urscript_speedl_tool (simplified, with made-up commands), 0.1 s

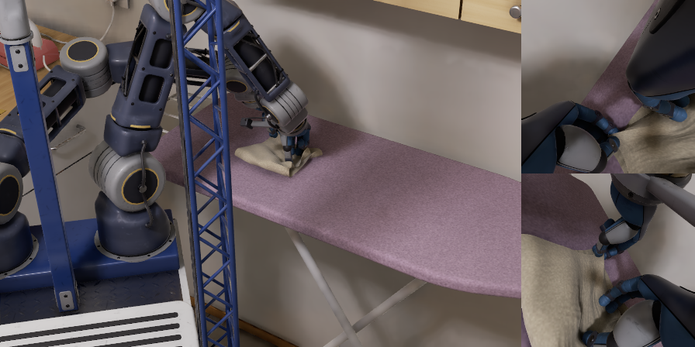R 43 1013 1597, 0 100 -2, 29 2 96, 34, tips 13 17 105, 20 63 105, 6 64 105, -8 34 55. L 4 1014 1689, -4 100 -5, -63 -7 -77, 0, tips 14 -43 98, 19 -51 104, 5 -44 101, -8 -34 51. Camera 1906, -1 55 83, 100 3 0

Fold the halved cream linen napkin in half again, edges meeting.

right: speedl(in_tool([0.001, -0.016, -0.001, -0.05, -0.01, -0.06]), a=5)
right: rq_move(83)
right: set_thumb([0.000, -0.028, -0.001])
right: set_index([0.001, 0.024, 0.002])
right: set_middle([0.000, 0.022, 0.001])
right: set_ring([0.000, 0.000, 0.000])
left: speedl(in_tool([0.000, 0.000, 0.000, 0.00, 0.00, 0.00]), a=5)
left: rq_move(255)
left: set_thumb([-0.011, 0.015, 0.006])
left: set_index([0.000, 0.000, 0.000])
left: set_middle([-0.002, -0.013, -0.002])
left: set_ring([0.000, 0.000, 0.000])
